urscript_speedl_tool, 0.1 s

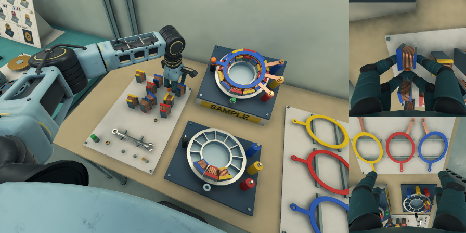R 449 311 135, 0 100 0, -38 0 -93, 112, tips 19 -66 131, 19 66 131, -19 66 131, -19 -66 131. L 3 504 489, 6 99 12, -47 14 -87, 27, tips 19 20 130, 19 -22 131, -19 -5 130, -19 5 130. Base. Camera 1442, 0 83 55, 100 0 0

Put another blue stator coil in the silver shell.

speedl(in_tool([0.000, 0.000, 0.000, 0.00, 0.00, 0.00]), a=5) # right
rq_move(0) # right
set_thumb([0.000, 0.000, 0.000]) # right
set_index([0.000, 0.000, 0.000]) # right
set_middle([0.000, 0.000, 0.000]) # right
set_ring([0.000, 0.000, 0.000]) # right
speedl(in_tool([0.002, -0.006, -0.054, 0.00, 0.00, 0.00]), a=5) # left
rq_move(228) # left
set_thumb([0.000, 0.000, 0.000]) # left
set_index([0.000, 0.000, 0.000]) # left
set_middle([0.000, 0.000, 0.000]) # left
set_ring([0.000, 0.000, 0.000]) # left
set_base([0.000, 0.000, 0.00])
